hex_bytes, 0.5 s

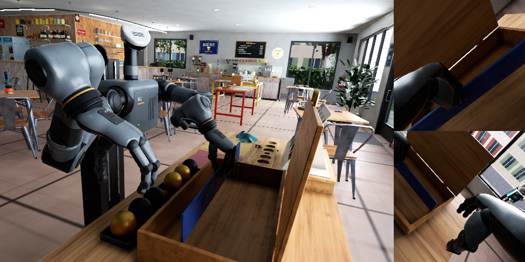R -122 211 425, 1 100 0, 99 -1 -11, 69, tips 16 4 124, 27 89 125, 6 90 124, -16 90 121. L 94 330 746, 1 100 -1, -89 1 45, 0, tips 17 -38 124, 24 -54 126, 6 -54 124, -13 -52 121. Base. Camera 495, 1 26 97, 100 -6 0

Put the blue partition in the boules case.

80080080080080080047980080080080080080080080080080080080080781185C800800800FFF800800800800800800800800800800800800800800800
